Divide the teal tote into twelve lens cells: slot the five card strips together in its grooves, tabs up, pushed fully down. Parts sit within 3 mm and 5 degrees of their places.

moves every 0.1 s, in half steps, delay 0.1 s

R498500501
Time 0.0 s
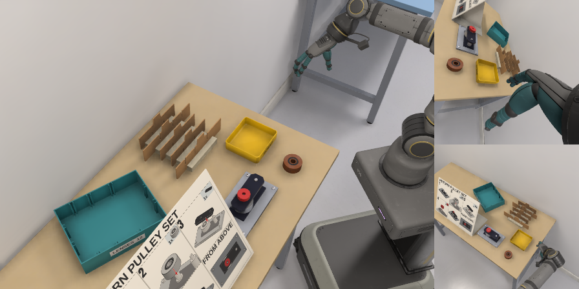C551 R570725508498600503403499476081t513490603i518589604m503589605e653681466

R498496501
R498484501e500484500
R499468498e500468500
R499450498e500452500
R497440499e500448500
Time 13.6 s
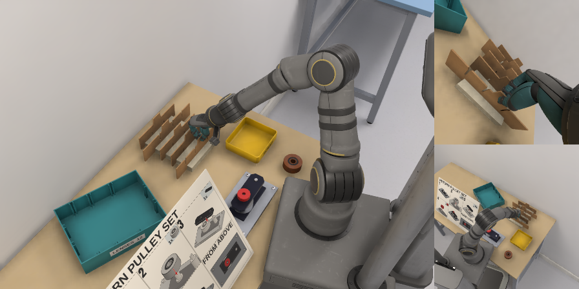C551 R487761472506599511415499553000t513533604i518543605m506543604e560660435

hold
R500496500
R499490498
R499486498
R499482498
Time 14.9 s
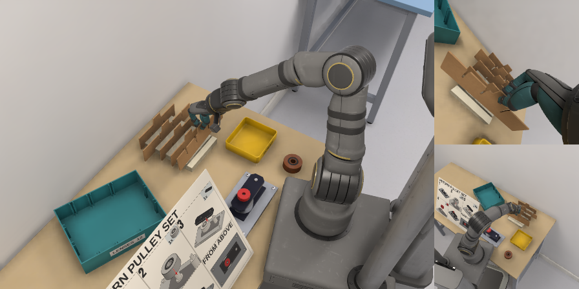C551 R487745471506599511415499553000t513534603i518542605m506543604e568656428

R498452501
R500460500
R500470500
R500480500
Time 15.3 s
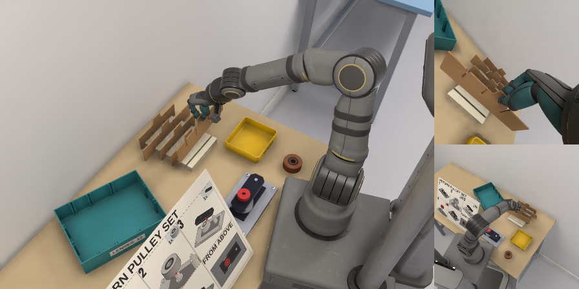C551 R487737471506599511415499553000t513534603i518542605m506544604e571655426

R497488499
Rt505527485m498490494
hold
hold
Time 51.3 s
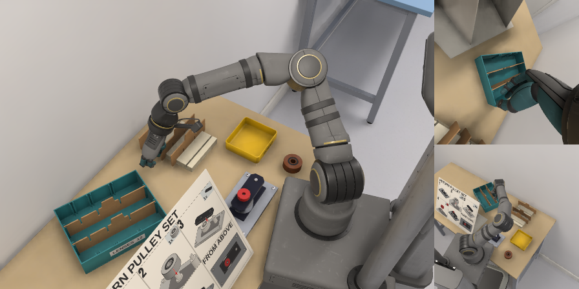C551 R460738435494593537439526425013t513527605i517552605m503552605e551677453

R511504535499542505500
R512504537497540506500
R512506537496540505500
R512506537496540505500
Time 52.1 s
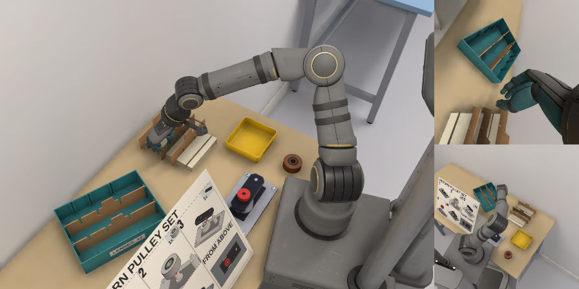C551 R465740447507594534408519465013t513527605i517552605m503552605e558668446

R513504534497540506500
R513504534499542505500
R513504534498542504500
R514506536498542504500
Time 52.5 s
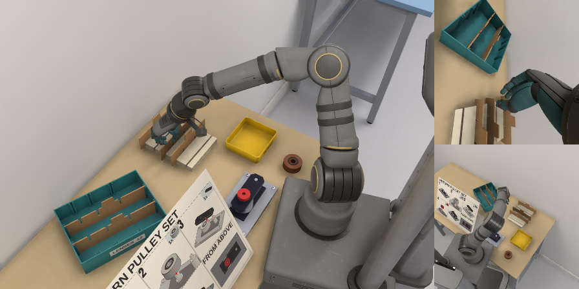C551 R467740453511595530402515489013t513527605i517552605m503552605e559664441

R517506537499540505500
R518506538500540507500
R518506543501540509500e500486472
R519508544501540509500
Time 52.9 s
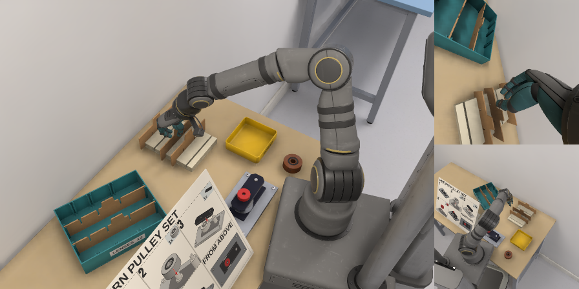C551 R470742460514596526402511514013t513527605i517552605m503552605e559660436

R520510551503540510500
R521510552506540510500
R521510552506540510500
R521512548504538511500
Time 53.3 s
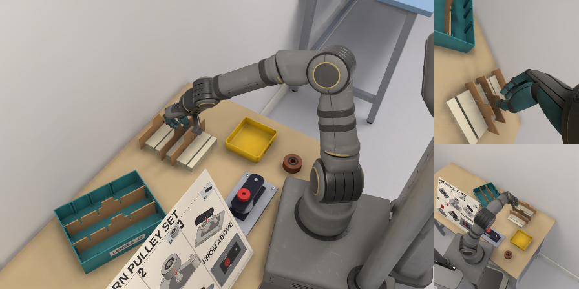C551 R474744469515596524407505538013t513527605i517552605m503552605e558658431

R517524541503532510500
R514540531504526507500
R508556518
R505562509501508502500e475516521
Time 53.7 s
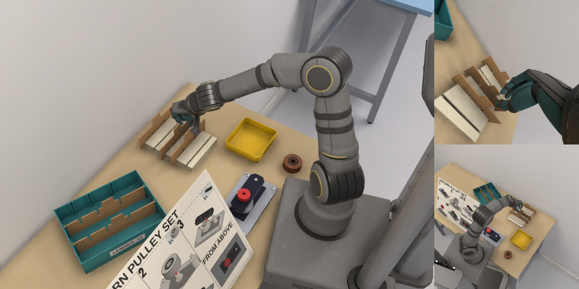C551 R476750475514596524415499553013t513527605i517552605m503552605e554659431

R502560503
R500552500
R500538500
R500526500
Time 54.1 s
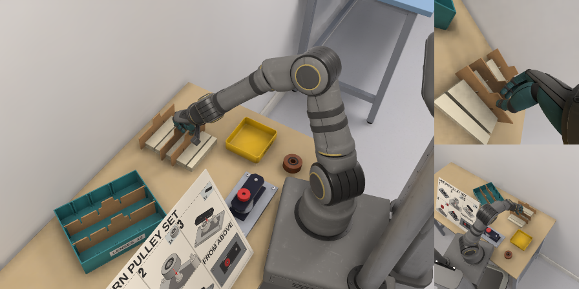C551 R477759475514596523416499554013t513527605i517552605m503552605e550662435

R500512500
hold
hold
hold
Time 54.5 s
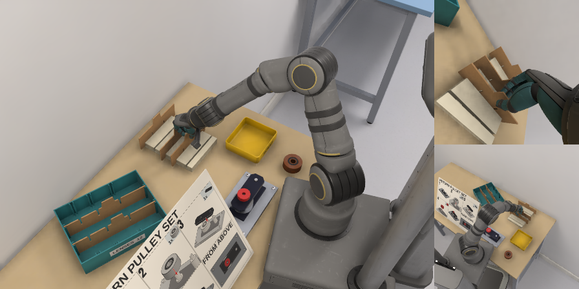C551 R477761475514596523416499554013t513527605i517552605m503552605e549663436

Rt500502500i500498500m500498500
R498500504t501508498i500497499m501498499
Rt500503500i500499500m500498500
Rt500505500i500496500m500495500
Ri500497501
Rt500504500i500496500m500495500
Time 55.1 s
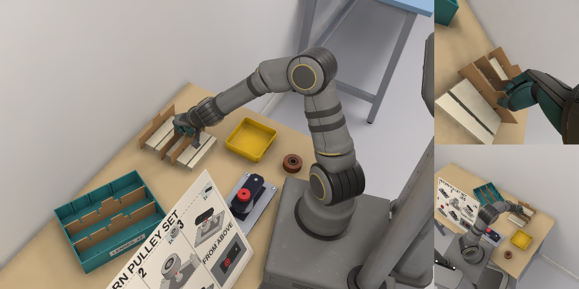C551 R477761475514596523416499554005t513531605i517549605m503548605e549663436

Rt500505500i500495500m500495500
Rt499500500i500495500m500499500
Rt500504498m500498499
R500500500t502517493i499491496m501495497
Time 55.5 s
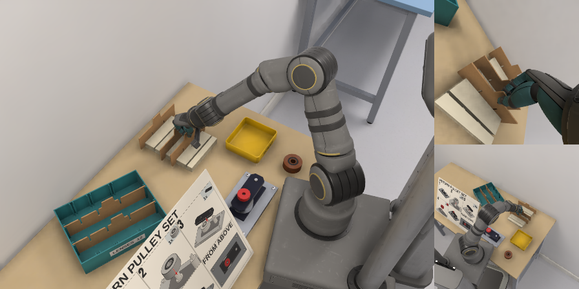C551 R477761475514596523416499554001t513532605i518545606m503546606e549663436

Rt504528486i499485491m501491495
Rt504532482i499482489m501489494
Rt504530483
Ri500481490
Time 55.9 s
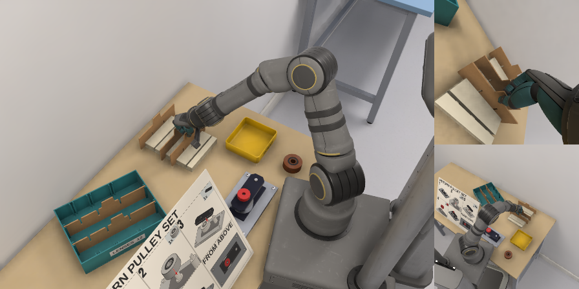C551 R477761475514596523416499554000t513535604i516545605m504545605e549663436

hold
hold
R500496500
R500490500
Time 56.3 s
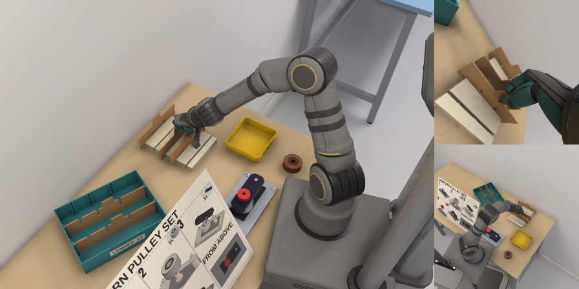C551 R477761475514596523416499554000t513535604i517545605m504545605e549663436

R500484500
R500480500
R500474500
R500468500
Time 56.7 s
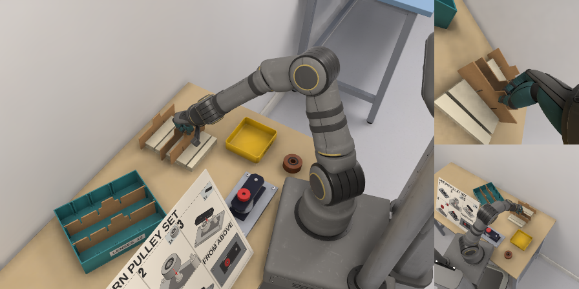C551 R477758475514596523416499554000t513535604i517545605m504545605e551662434

R500458500
R502450499
R501442502
R498440501
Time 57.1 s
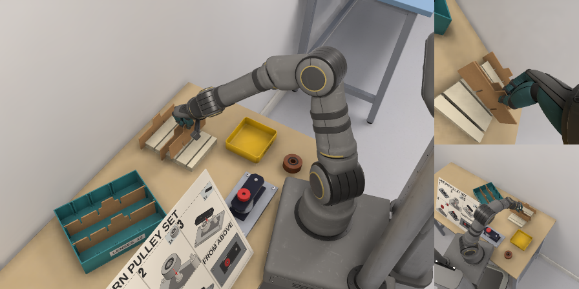C551 R477749475514596523416499554000t513535604i517545605m504545605e554659430

R498438501
R498440501
R498446501
R498456501
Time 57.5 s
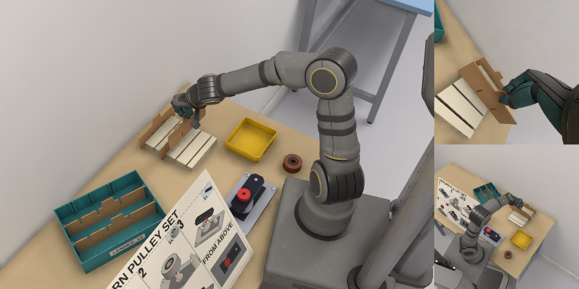C551 R477739475514596524416499554000t513535604i517545605m504545605e557656426

R498470501
R500480500
hold
R500494500
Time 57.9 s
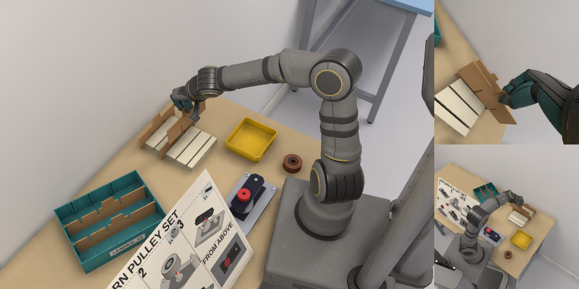C551 R477735475514596523416499554000t513535604i517545605m504545605e559656425

R498498501
hold
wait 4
R498502501
hold
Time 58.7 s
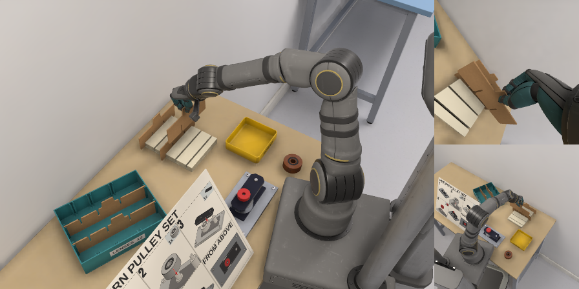C551 R477734475514596523416499554000t513535604i517545605m504545605e559655425

hold
Rt505529485m501488494
hold
hold
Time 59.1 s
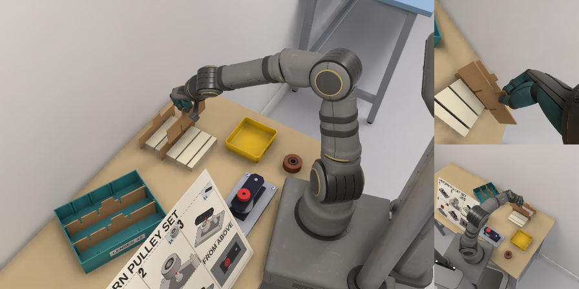C551 R476735475514596523416499554000t513535604i517545605m506545605e559656425

R498500497500498500500t504529484m497487493
R493500492500496500500
R485500483501492502500
R479500475501488502500m501490494
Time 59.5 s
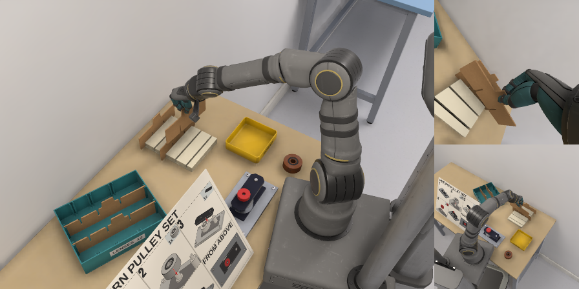C551 R476735475514596524415499553000t514535604i517545605m503544605e559655425

R470500464501484502500t504529483i499480489m502492495e497502506
R465500456500482500500
R457500446500478500500
R453500439501474502500
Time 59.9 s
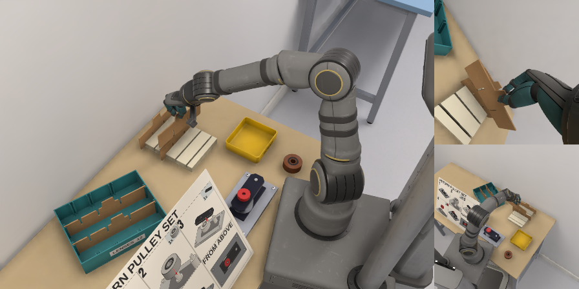C551 R471735468511596525410498544000t514536604i517546605m502544605e557656426

R450500434499472503500
R450498434499472503500
R448500435499470503500t503528484m502491495
R448502435501470502500
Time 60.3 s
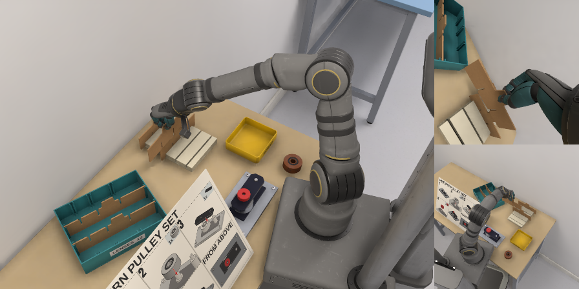C551 R462735456505596527404497528000t514536604i517546605m502544605e555657427

R448502435501470502500
R450500434499472503500e477516520
R448500435499472503500
R447500434499472503500
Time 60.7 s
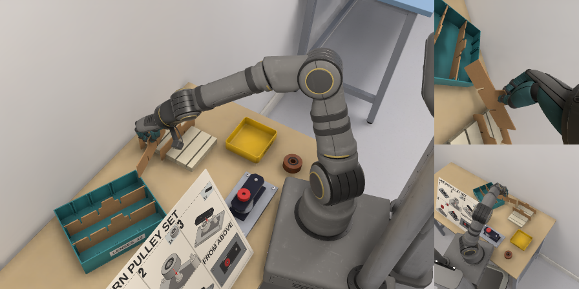C551 R453735444499596528401496511000t514536604i517546605m503544605e550660430

R446500432501470502500
R448500431501470502500t502528485
R448498431500470504500
R447498434500472504500
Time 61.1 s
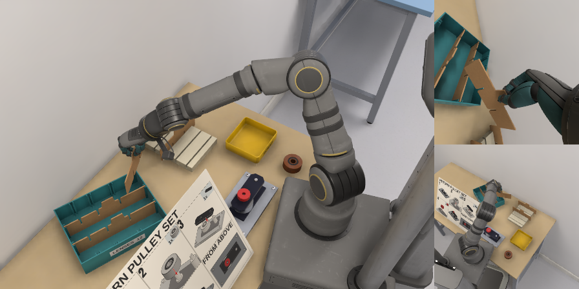C551 R443735432493596527400495493000t514536604i517545605m503544605e544664433

R447498434499472503500e457534518
R448498435499472503500
R450500434499470503500
R448500435500470504500
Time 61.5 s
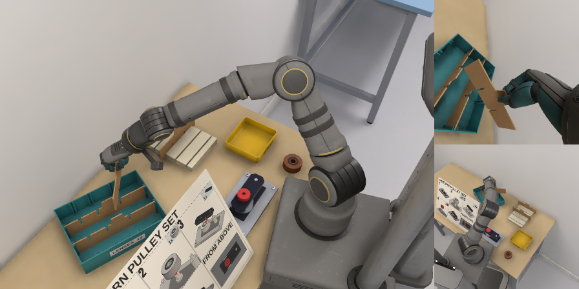C551 R434735420487596526403493475000t514536604i517545605m503544605e536670435

R449502433501470502500
R448502435501472502500
R448500435501472502500t501528484
R448500438500472504500
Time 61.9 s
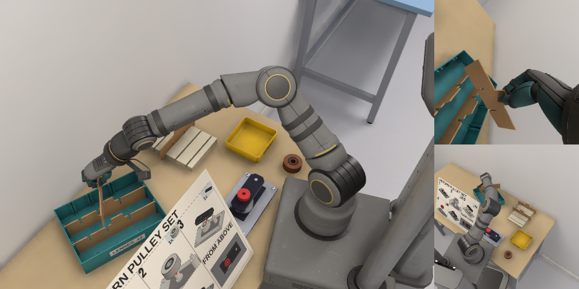C551 R426735410482596524409493460000t514536604i517545605m503544605e529675435

R451504440499474503500
R456514449499476503500
R472528463499484503500
R483540480499490503500e477534497
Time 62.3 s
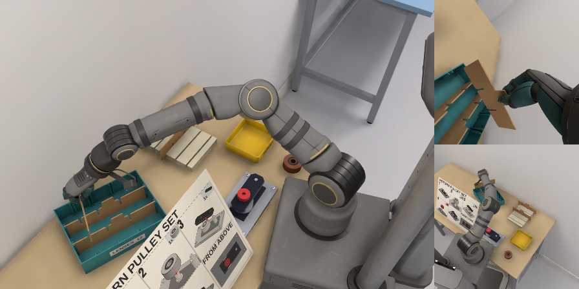C551 R416737398477595520417492444000t514536604i517545605m503544605e518686432

R495542491
R499540498
R500530500
R501520502
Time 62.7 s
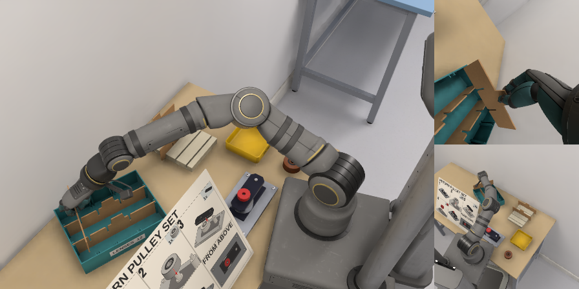C551 R414744396476595519419491442000t514536604i517545605m503544605e517689432

R501510502
hold
hold
hold
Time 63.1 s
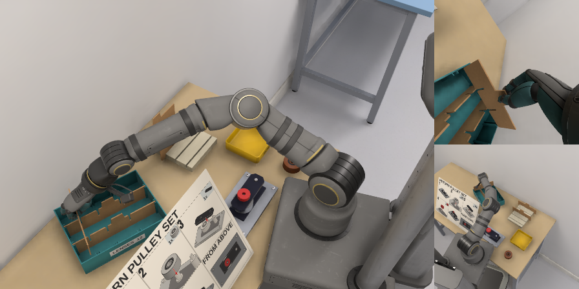C551 R414746396476595519419491442000t514536604i517545605m503544605e516690432

hold
Rt500528484i499479488
R501498502
hold
R503498501
